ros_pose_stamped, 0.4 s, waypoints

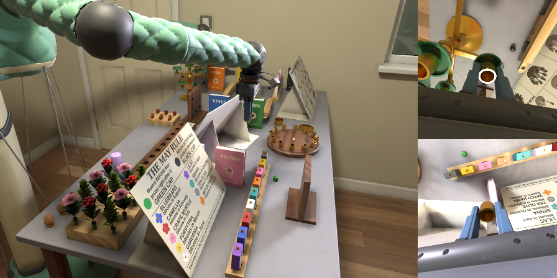R 748 -572 297, 0 0 -100, -65 -76 0, 27. L 963 349 211, 0 0 -100, 81 -59 0, 27. Base. Camera 208 -1458 750, 36 81 -47, 92 -40 0
right_pose: {position: {x: 0.7479, y: -0.5720, z: 0.2973}, orientation: {x: -0.938, y: 0.345, z: -0.001, w: 0.001}}
right_gripper: {position: 0.0267}
left_pose: {position: {x: 0.9630, y: 0.3492, z: 0.2107}, orientation: {x: 0.892, y: 0.452, z: -0.002, w: 0.001}}
left_gripper: {position: 0.0266}
base: {forward: 0.0000, left: 0.0000, turn_left: 0.000}

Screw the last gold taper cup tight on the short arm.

right_pose: {position: {x: 0.7479, y: -0.5718, z: 0.2976}, orientation: {x: -0.938, y: 0.345, z: -0.001, w: 0.000}}
right_gripper: {position: 0.0166}
left_pose: {position: {x: 0.9641, y: 0.3494, z: 0.2113}, orientation: {x: 0.999, y: 0.045, z: 0.001, w: -0.001}}
left_gripper: {position: 0.0168}
